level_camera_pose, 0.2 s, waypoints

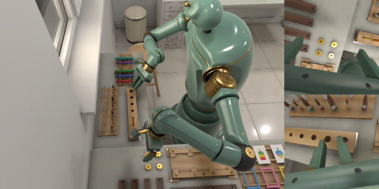R -42 973 756, -56 72 -41, -42 17 89, 23. L 12 827 347, -30 95 -2, -8 0 100, 110. Base. Camera 1809, 0 81 58, 100 0 0
R489743439444572459458517589023 L503707337470595498492500600110 B500500500

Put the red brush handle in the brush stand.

R488744448452582468466516593023
